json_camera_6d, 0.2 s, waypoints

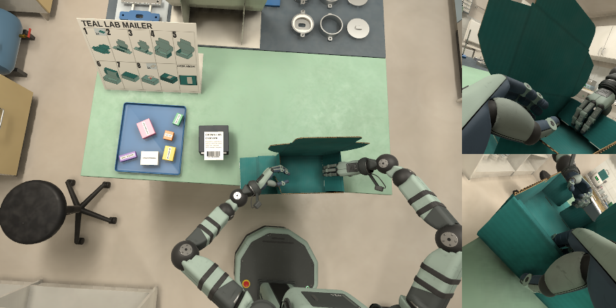R 433 80 1087, -8 18 98, -100 1 -9, 50, tips 13 27 105, 18 90 104, 4 91 105, -11 88 102. L 215 93 1030, 98 10 17, -12 99 11, 16, tips 17 -28 103, 17 -56 105, 4 -57 105, -9 -55 101. Base. Camera 1964, 1 -18 -98
{"right": {"position": [0.433, 0.080, 1.087], "rotation": [0.030, 0.984, -0.175, -0.996, 0.015, -0.087], "gripper": 0.050, "thumb": [0.013, 0.027, 0.105], "index": [0.018, 0.090, 0.104], "middle": [0.004, 0.091, 0.105], "ring": [-0.011, 0.088, 0.102]}, "left": {"position": [0.215, 0.093, 1.030], "rotation": [0.158, 0.132, -0.978, -0.120, 0.986, 0.114], "gripper": 0.016, "thumb": [0.017, -0.028, 0.103], "index": [0.017, -0.056, 0.105], "middle": [0.004, -0.057, 0.105], "ring": [-0.009, -0.055, 0.101]}, "base": [0.000, 0.000, 0.000]}

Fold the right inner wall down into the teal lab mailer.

{"right": {"position": [0.434, 0.079, 1.087], "rotation": [0.030, 0.984, -0.176, -0.996, 0.015, -0.086], "gripper": 0.046, "thumb": [0.013, 0.031, 0.105], "index": [0.018, 0.089, 0.105], "middle": [0.004, 0.090, 0.105], "ring": [-0.011, 0.088, 0.102]}, "left": {"position": [0.215, 0.094, 1.040], "rotation": [0.158, 0.116, -0.981, -0.115, 0.988, 0.098], "gripper": 0.021, "thumb": [0.013, -0.023, 0.104], "index": [0.017, -0.057, 0.105], "middle": [0.004, -0.057, 0.105], "ring": [-0.011, -0.058, 0.102]}, "base": [0.000, 0.000, 0.000]}
